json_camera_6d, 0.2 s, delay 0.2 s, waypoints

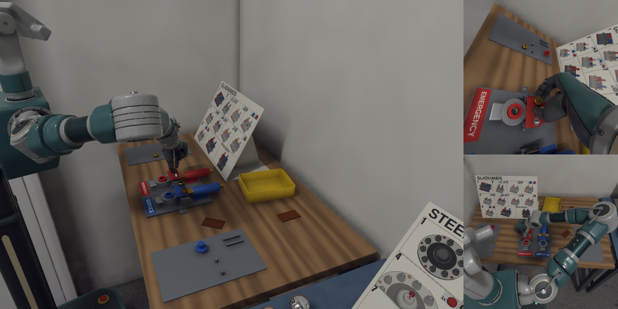R -214 46 1192, 1 89 45, 4 -45 89, 23, tips 15 28 124, 24 66 125, 6 66 126, -10 40 66, -22 39 59. Base. Camera 1530, -1 -89 -46
{"arm": {"position": [-0.214, 0.046, 1.192], "rotation": [-0.999, -0.005, 0.038, 0.036, -0.452, 0.891], "gripper": 0.023, "thumb": [0.015, 0.028, 0.124], "index": [0.024, 0.066, 0.125], "middle": [0.006, 0.066, 0.126], "ring": [-0.010, 0.040, 0.066], "little": [-0.022, 0.039, 0.059]}, "base": [0.000, 0.000, 0.000]}

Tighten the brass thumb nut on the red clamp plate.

{"arm": {"position": [-0.215, 0.046, 1.194], "rotation": [-0.999, -0.010, 0.053, 0.052, -0.451, 0.891], "gripper": 0.022, "thumb": [0.014, 0.028, 0.124], "index": [0.024, 0.065, 0.125], "middle": [0.006, 0.065, 0.125], "ring": [-0.010, 0.040, 0.066], "little": [-0.021, 0.039, 0.059]}, "base": [0.000, 0.000, 0.000]}
